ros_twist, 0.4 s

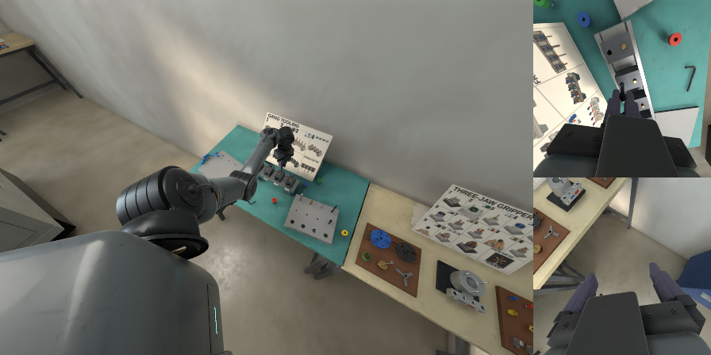R 531 -294 1105, 61 -11 -79, -4 -99 11, 94. L 409 642 1029, -1 0 -100, -97 -25 1, 11. Base. Head 76 56. Camera 177 69 1800, 14 55 -83, 97 -24 0

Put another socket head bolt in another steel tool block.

right_twist: {linear: {x: 0.000, y: 0.000, z: 0.000}, angular: {x: 0.00, y: 0.00, z: 0.00}}
right_gripper: {position: 0.094}
left_twist: {linear: {x: 0.001, y: 0.001, z: -0.010}, angular: {x: 0.00, y: 0.00, z: 0.00}}
left_gripper: {position: 0.000}
cmd_vel: {linear: {x: 0.000, y: 0.000}, angular: {z: 0.000}}
head: {pan: 0.00, tilt: 0.00}
